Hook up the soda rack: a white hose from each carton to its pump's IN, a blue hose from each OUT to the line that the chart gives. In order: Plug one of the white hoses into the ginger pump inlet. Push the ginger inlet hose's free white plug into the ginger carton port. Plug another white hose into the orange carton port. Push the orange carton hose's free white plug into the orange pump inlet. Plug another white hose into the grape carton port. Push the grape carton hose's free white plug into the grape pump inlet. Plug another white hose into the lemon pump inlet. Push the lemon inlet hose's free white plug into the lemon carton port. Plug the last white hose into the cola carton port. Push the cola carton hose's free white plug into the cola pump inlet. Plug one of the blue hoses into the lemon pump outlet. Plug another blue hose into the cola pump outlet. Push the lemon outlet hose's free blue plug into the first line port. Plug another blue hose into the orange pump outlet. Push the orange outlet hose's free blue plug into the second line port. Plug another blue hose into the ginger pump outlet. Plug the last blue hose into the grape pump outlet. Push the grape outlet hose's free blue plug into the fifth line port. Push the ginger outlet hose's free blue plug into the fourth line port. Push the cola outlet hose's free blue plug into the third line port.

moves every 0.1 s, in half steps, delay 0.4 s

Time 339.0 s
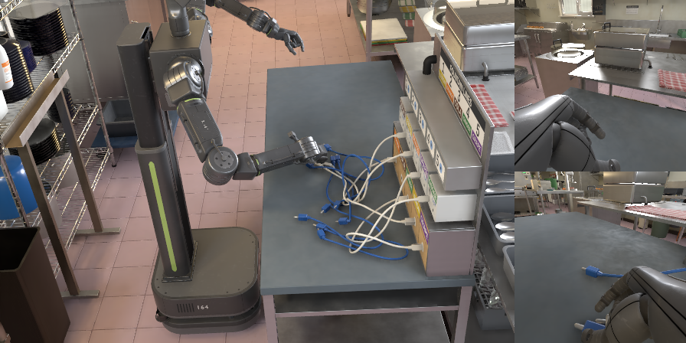C534 R520786693466578553584500554013t513521604i512558605m505536562r491534555l482533550e450743624 L519739820540576450422500437017t513481604i513440605m505463562r492466556l482467550e420681860

hold
hold
hold
hold
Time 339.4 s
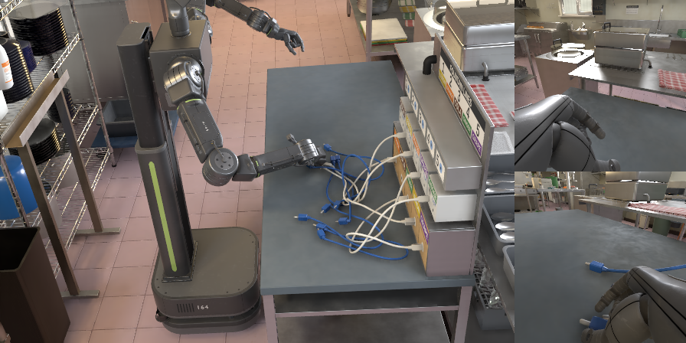C534 R519790695466578552584500555013t513521604i512558605m505536562r491534555l482533550e450744625 L519739820540576450422500437017t513481604i513440605m505463562r492466556l482467550e420681860

Rt500505500i500494500
hold
Ri501494500
Rt500504500i501494500
Rt500504499i501494499
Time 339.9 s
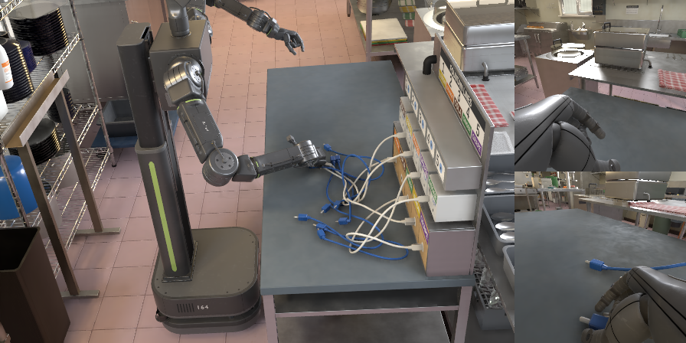C534 R519791695466578552584500555013t513521604i512557606m505536562r491534555l482533550e450745625 L519739820540576450422500437017t513481604i513440605m505463562r492466556l482467550e420681860

Rt501513496i502486495m500500498r500500498l500500499
R498500500t502521492i504479491m500500497l501500498
Rt502523491i504478490r500500497
Rm500500497l501500498
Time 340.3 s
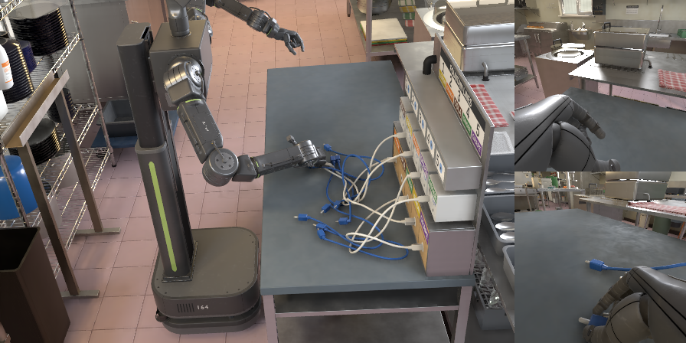C534 R519790695466578552584500555006t513525605i513552606m505536562r491534555l482533550e450745625 L519739820540576450422500437017t513481604i513440605m505463562r492466556l482467550e420681860

Rt502522492r500500498l500500498
Rm500500497r500500498l500500498
hold
Rm500500497r500500498l500501498
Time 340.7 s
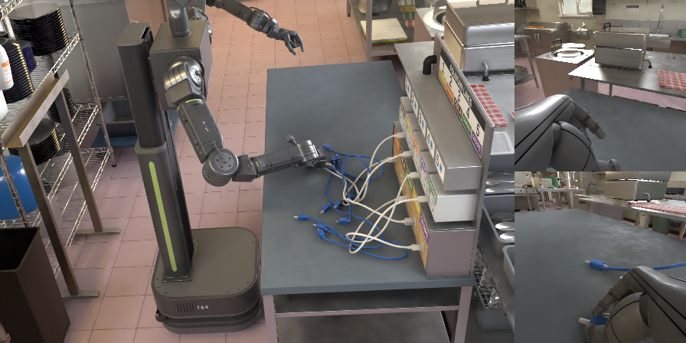C534 R519791695466578552584500555004t513526604i513550606m505537560r491534553l482533548e450745625 L519739820540576450422500437017t513481604i513440605m505463562r492466556l482467550e420681860

hold
Rm500500498r500501498l500501498
hold
Rm500501498r500501498
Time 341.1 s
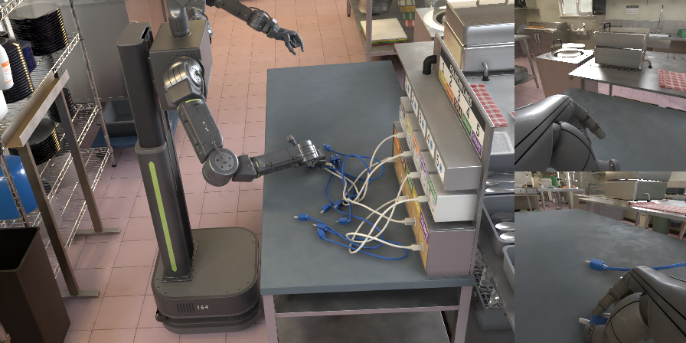C534 R519791695466578552584500555004t513526604i513550606m505537557r492533551l482533546e450745625 L519739820540576450422500437017t513481604i513440605m505463562r492466556l482467550e420681860

hold
R498492500
R498478500
R502458502500502500500
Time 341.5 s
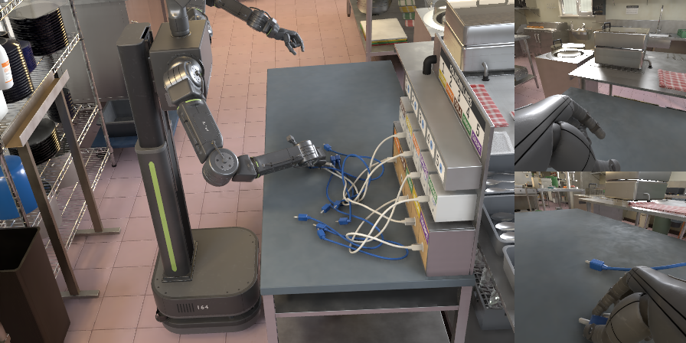C534 R519791695466578552584500555004t513526604i513550606m505537554r492534548l482534544e450745625 L519739820540576450422500437017t513481604i513440605m505463562r492466556l482467550e420681860

R507440507500504500500
R514430513500510500500
R525428521500514500500
R534438528500520500500
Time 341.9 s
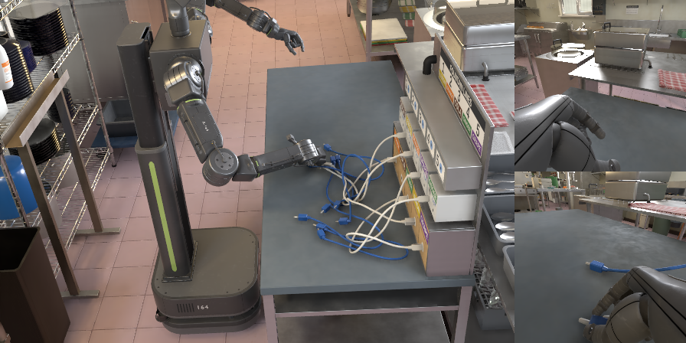C534 R519789695466578552584500555005t513526604i513550606m505538553r492535548l482534543e450744625 L519739820540576450422500437017t513481604i513440605m505463562r492466556l482467550e420681860

R545450537500524500500
R551464542502528500500
R558476548502530498500
R562486549502532498500
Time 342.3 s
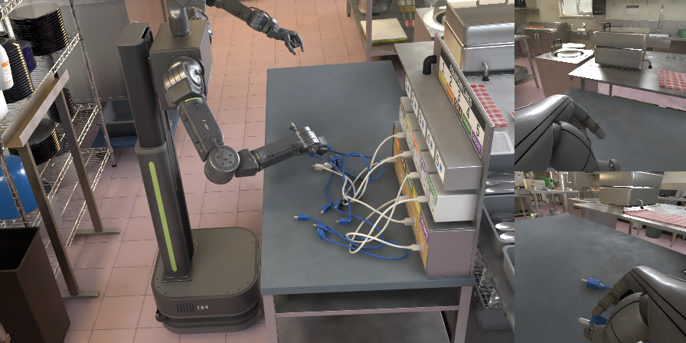C534 R522779697469579554587500550005t513526604i513550606m505538553r492535547l482534543e451741623 L519739820540576450422500437017t513481604i513440605m505463562r492466556l482467550e420681860

R568496548500530498500
R570502550500530500500
R571506554500530500500
R567508557500530500500
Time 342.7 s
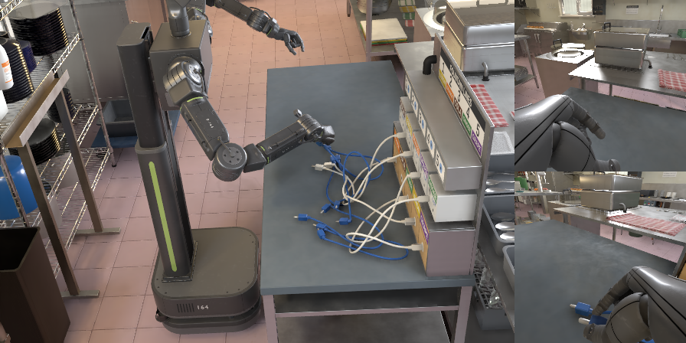C534 R530773704477578558593500537005t513526604i513550606m505538553r492535547l482534543e457742627 L519739820540576450422500437017t513481604i513440605m505463562r492466556l482467550e420681860

R565514557500530498500
R565520553500528498500
R564528547500528498500
R563536539500526498500
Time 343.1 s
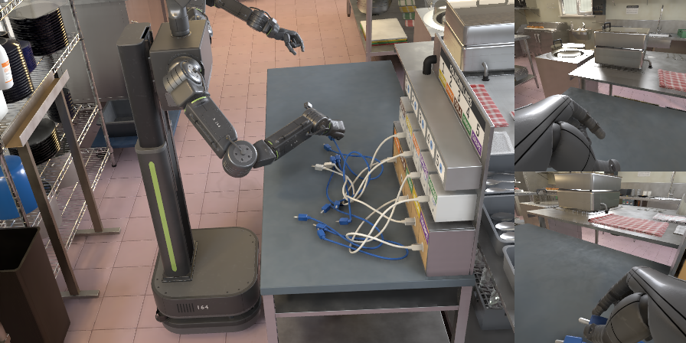C534 R542773713487578561598500521005t513526604i513550606m505538553r492535547l482534543e464745635 L519739820540576450422500437017t513481604i513440605m505463562r492466556l482467550e420681860

R558546531498524498500
R551552524498520498500
R543556519498516498500e518506554
R530552513500512500500
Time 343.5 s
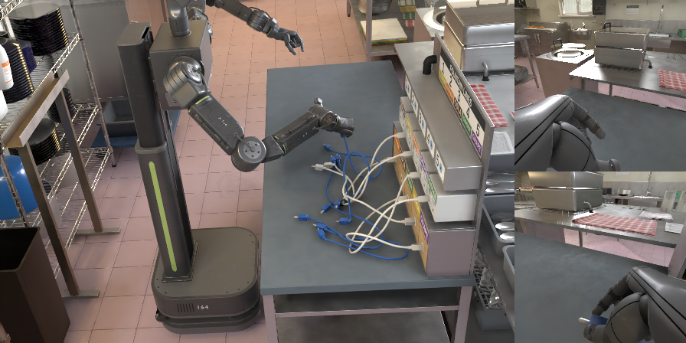C534 R553777721496578562600500506005t513526604i513550606m505538553r492535547l482534543e470748646 L519739820540576450422500437017t513481604i513440605m505463562r492466556l482467550e420681860

R515544506
R504532502
R500518498
hold
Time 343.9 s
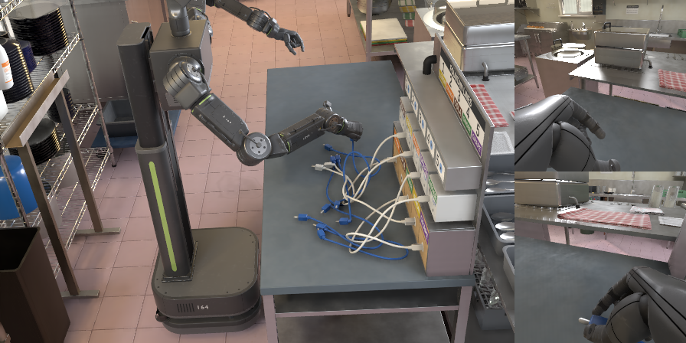C534 R562785726503578562600500496005t512526604i513550606m505538553r492535547l482534543e474750657 L519739820540576450422500437017t513481604i513440605m505463562r492466556l482467550e420681860

hold
hold
hold
hold
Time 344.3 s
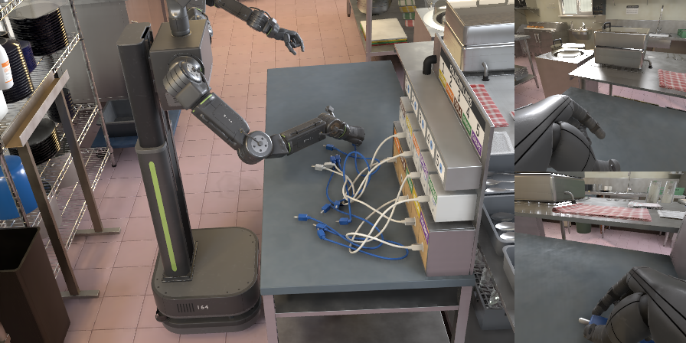C534 R563790726504578562600500494005t513526604i513550606m505538553r492535547l482534543e474751660 L519739820540576449422500437017t513481604i513440605m505463562r492466556l482467550e420681860

hold
R498500496
hold
hold
R498498496
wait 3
Rt501511497i502489496r500501500
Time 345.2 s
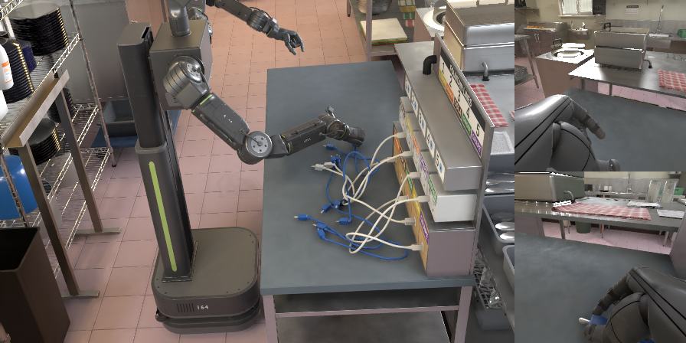C534 R563790726504578562600500494005t513526604i513550606m505538553r492535547l482534543e474751660 L519739820540576449422500437017t513481604i513440605m505463562r492466556l482467550e420681860

R496498498t500499500i500499500r500500499
Ri500501500r500499500
R496496498t500499500i500502500r500499500
R497478494t500499500i500502500
R497458488t500498500i499502500
R491444475500492500500t500494500i499507500m500499503r500500502l500499502
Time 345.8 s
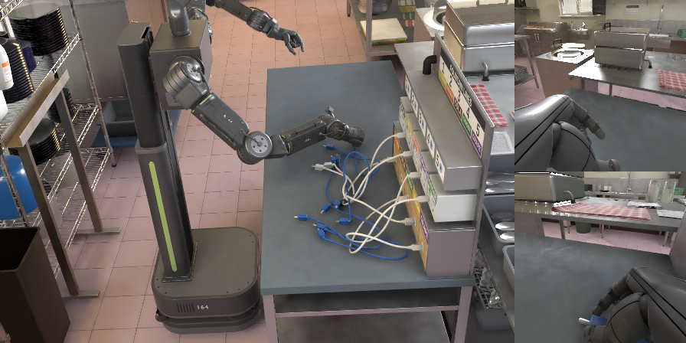C534 R563790726504578562600500494007t512524605i513551606m505538553r492535547l482534543e474751660 L519739820540576449422500437017t513481604i513440605m505463562r492466556l482467550e420681860

R484442464500484500500t500496500m500498504r500501504l500499504
R477454456502474500500i500504500m500499506r500500504
R471468455502466502500
R467480456504462502500m500500504r500500502l500500501
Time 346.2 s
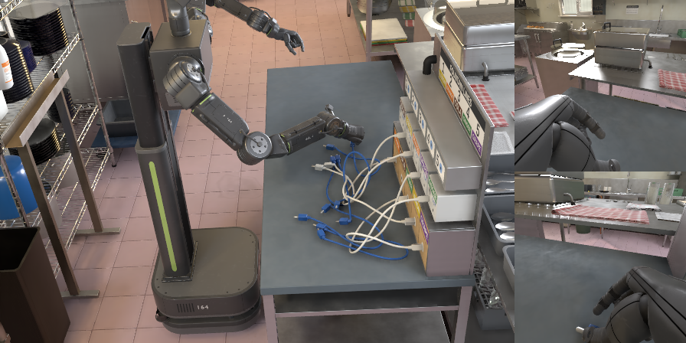C534 R563787725504579562600500494010t512523605i513554606m505538553r492534548l482534543e474751659 L519739820540576449422500437017t513481604i513440605m505463562r492466556l482467550e420681860

R465484456504458502500m500501503r500500502l500500501
R464484454504456502500m500500502l500500501
R464486452504456504500m500500502r500500503l501500502
R466488452504456504500
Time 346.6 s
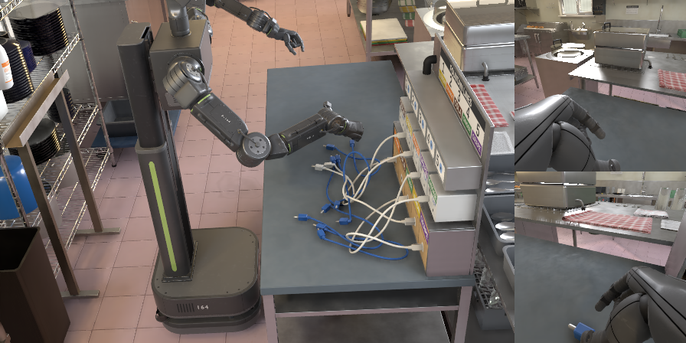C534 R558780718494578562600501510016t512519605i512559606m506536560r492534552l482533547e474746649 L519739820540576449422500437017t513481604i513440605m505463562r492466556l482467550e420681860

R466492452504456504500t500501500
R466498450504456502500
R466502450506456501500
R466506448506456501500
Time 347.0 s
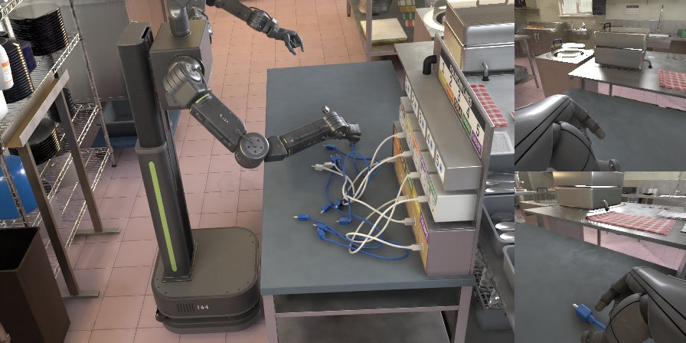C534 R552778711478577560595501532016t512519605i512559606m506536562r492534555l482533549e473744644 L519739820540576449422500437017t513481604i513440605m505463562r492466556l482467550e420681860

R464512448504456502500
R466516448504456502500e520480502
R466518448504456504500
R467520445504456504500e531468506
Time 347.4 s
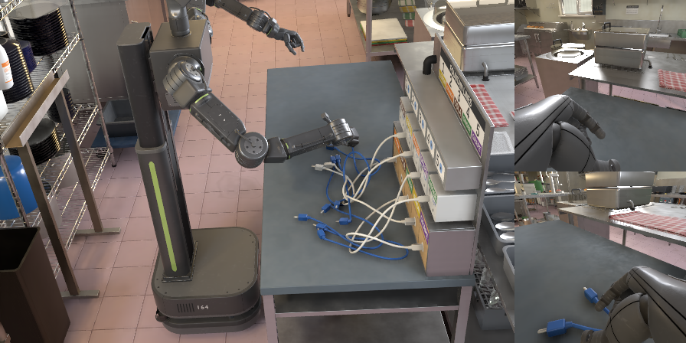C534 R547778704465575556586501551015t512520605i512559606m506536563r492534556l482533550e473742643 L519739820540576449422500437017t513481604i513440605m505463562r492466556l482467550e420681860

R466522448504456504500e535462508
R468522451502460502500e539448505
R471520457502464502500e543436505
R476514465502472500500e541436507
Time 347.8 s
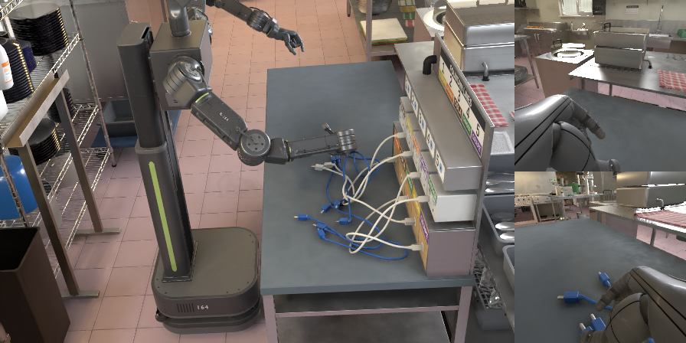C534 R542780695452574548571501570015t512520605i512559606m506536563r492534556l482533550e475740643 L519739820540576450422500437017t513481604i513440605m505463562r492466556l482467550e420681860

R482508470500480500500e535444508
R489504477500488500500
hold
hold
